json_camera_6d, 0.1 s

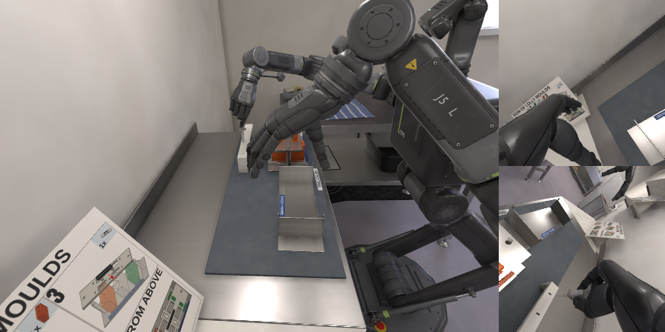R -26 -153 872, -27 80 54, -8 54 -84, 1, tips 15 35 124, 16 57 126, 6 44 66, -10 40 59, -21 41 53. L 70 -4 428, 8 84 54, 99 -2 -11, 96, tips 15 12 123, 21 -106 124, 4 -106 125, -13 -107 122, -28 -104 102. Base. Camera 534, -8 -84 -54
{"right": {"position": [-0.026, -0.153, 0.872], "rotation": [0.959, 0.271, 0.079, -0.084, 0.541, -0.837], "gripper": 0.001, "thumb": [0.015, 0.035, 0.124], "index": [0.016, 0.057, 0.126], "middle": [0.006, 0.044, 0.066], "ring": [-0.010, 0.040, 0.059], "little": [-0.021, 0.041, 0.053]}, "left": {"position": [0.070, -0.004, 0.428], "rotation": [0.084, -0.542, 0.836, 0.993, -0.021, -0.113], "gripper": 0.096, "thumb": [0.015, 0.012, 0.123], "index": [0.021, -0.106, 0.124], "middle": [0.004, -0.106, 0.125], "ring": [-0.013, -0.107, 0.122], "little": [-0.028, -0.104, 0.102]}, "base": [0.000, 0.000, 0.000]}

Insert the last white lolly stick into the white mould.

{"right": {"position": [0.006, -0.197, 0.875], "rotation": [0.959, 0.272, 0.077, -0.084, 0.534, -0.841], "gripper": 0.000, "thumb": [0.015, 0.043, 0.122], "index": [0.017, 0.049, 0.123], "middle": [0.006, 0.045, 0.064], "ring": [-0.010, 0.041, 0.058], "little": [-0.021, 0.041, 0.053]}, "left": {"position": [0.070, -0.004, 0.428], "rotation": [0.084, -0.541, 0.837, 0.993, -0.021, -0.113], "gripper": 0.096, "thumb": [0.015, 0.012, 0.123], "index": [0.021, -0.106, 0.124], "middle": [0.004, -0.106, 0.125], "ring": [-0.013, -0.107, 0.122], "little": [-0.028, -0.104, 0.102]}, "base": [0.000, 0.000, 0.000]}
